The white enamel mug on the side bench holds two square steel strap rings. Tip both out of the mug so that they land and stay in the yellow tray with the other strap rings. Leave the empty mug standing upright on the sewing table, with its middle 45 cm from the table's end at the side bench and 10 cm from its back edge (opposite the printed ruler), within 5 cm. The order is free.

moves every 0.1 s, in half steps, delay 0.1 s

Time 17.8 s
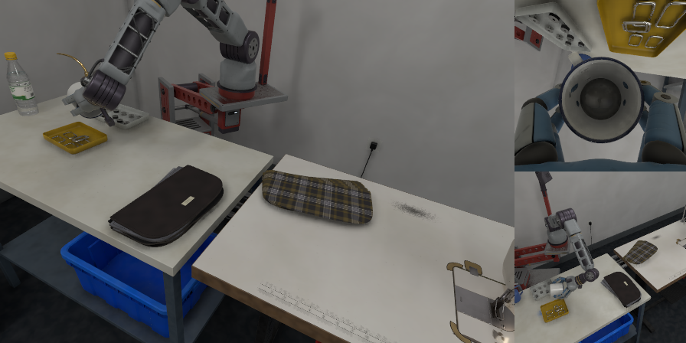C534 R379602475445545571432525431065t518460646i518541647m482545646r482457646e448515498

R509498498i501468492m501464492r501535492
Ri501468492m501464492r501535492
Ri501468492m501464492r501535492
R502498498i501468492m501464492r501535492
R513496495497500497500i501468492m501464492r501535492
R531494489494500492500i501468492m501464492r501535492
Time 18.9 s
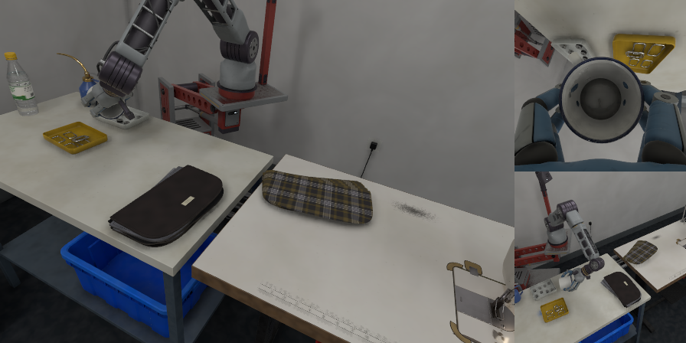C534 R399599469454562564435526428065t518460646i518541647m482545646r482457646e459505501

R606488467481502477500i501468492m501464492r501535492
R606488465480504479500i501468492m501464492r501535492
R606490465482504480500i501468492m501464492r501535492
R606490467482502480500i501468492m501464492r501535492
R606492467482502480500i501468492m501464492r501535492
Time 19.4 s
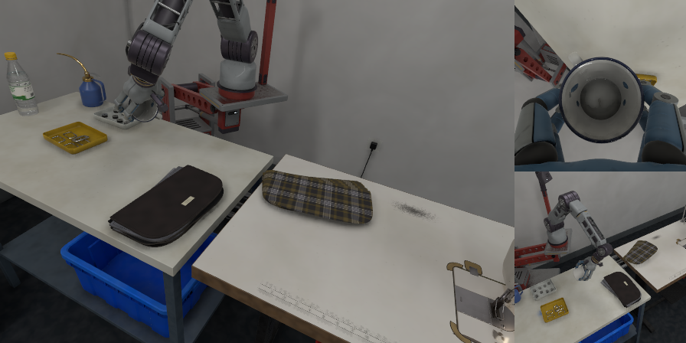C534 R427597460468579553439525425065t518460646i518541647m482545646r482457646e470497505

R604492466482502480500i501468492m501464492r501535492
R606494465484504480500i501468492m501464492r501535492
R606494465484504482500i501468492m501464492r501535492
R606496465484502482500i501468492m501464492r501535492
R604496466484502482500i501468492m501464492r501535492
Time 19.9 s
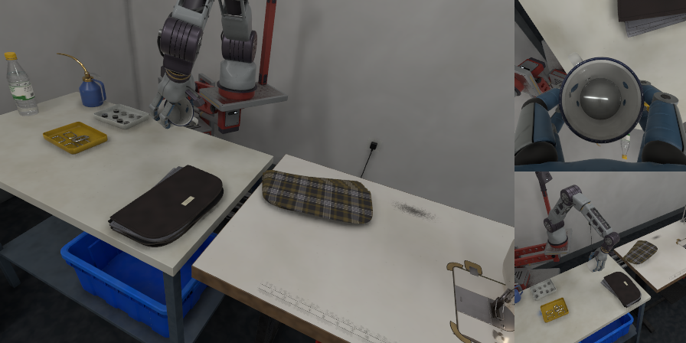C534 R454596450482590541441524423065t518460646i518541647m482545646r482457646e479493508

R604496466484502482500i501468492m501464492r501535492
R606496467482502481500
R606496465482502481500
R606498465484502482500
R606500465484502482500
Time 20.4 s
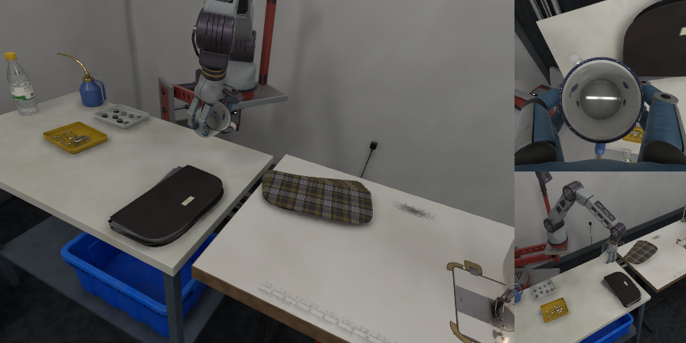C534 R482595441497596527444521420065t518460646i518541647m482545646r482457646e487491509

R606500467484502482500
R606500467484504482500
R605500464484504482500
R605500464482502481500
R606500465482502481500
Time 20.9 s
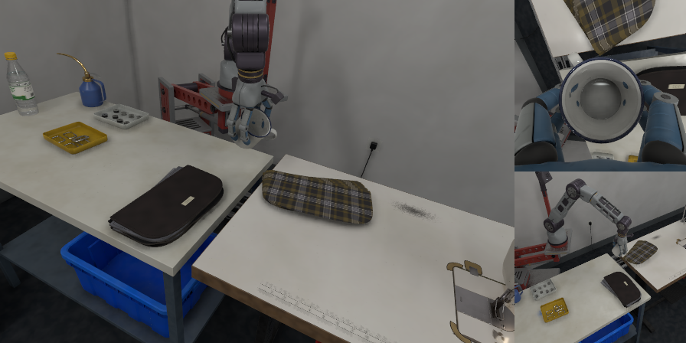C534 R509595433512598513445518418065t518460646i518541647m482545646r482457646e495491509

R606502467482502481500
R606504467484502482500
R606504467482502481500
R606504465482502481500
R605502464482502481500
